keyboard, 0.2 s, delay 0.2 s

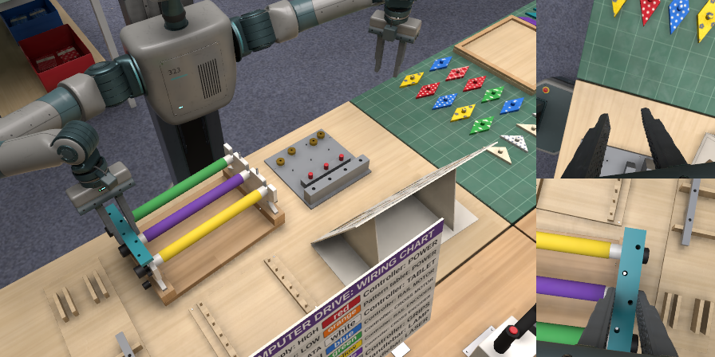R -377 874 592, 15 97 -19, -78 0 -62, 29. L 303 842 1122, 0 100 0, 86 0 -51, 45. Base. Camera 1902, -4 76 65, 100 6 0

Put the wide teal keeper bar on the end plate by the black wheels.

R> x10
